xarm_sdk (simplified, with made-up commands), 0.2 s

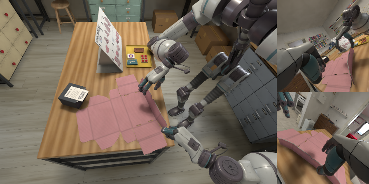R 581 -23 929, 17 1 -99, 98 4 17, 66, tips 21 15 153, 29 101 154, 6 101 155. L 654 233 965, 28 -61 -74, -31 68 -67, 0, tips 30 -54 100, 26 -60 154, 8 -54 93. Base. Camera 885 335 1574, -30 -48 -83, -89 45 6
right.set_servo_cartesian([581.1, -23.4, 929.5, 170.2, -0.2, 92.5])
right.set_gripper_position(472)
right.move_thumb(21.0, 14.7, 152.8)
right.move_index(29.5, 101.2, 154.5)
right.move_middle(5.6, 101.3, 154.7)
left.set_servo_cartesian([654.0, 232.9, 965.4, -138.0, 0.2, -155.4])
left.set_gripper_position(0)
left.move_thumb(29.6, -54.3, 99.9)
left.move_index(25.7, -60.0, 153.7)
left.move_middle(8.5, -54.4, 93.2)
base.move(0.0, 0.0, 0.0)

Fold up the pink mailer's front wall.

right.set_servo_cartesian([572.4, -27.0, 918.5, 169.2, 0.2, 85.0])
right.set_gripper_position(474)
right.move_thumb(21.0, 14.6, 152.8)
right.move_index(29.4, 101.4, 154.5)
right.move_middle(5.6, 101.5, 154.7)
left.set_servo_cartesian([654.0, 233.0, 965.2, -138.0, 0.2, -155.3])
left.move_thumb(29.5, -54.4, 99.9)
left.move_index(25.5, -60.4, 153.8)
left.move_middle(8.5, -54.4, 93.1)
base.move(0.1, 0.0, 0.0)
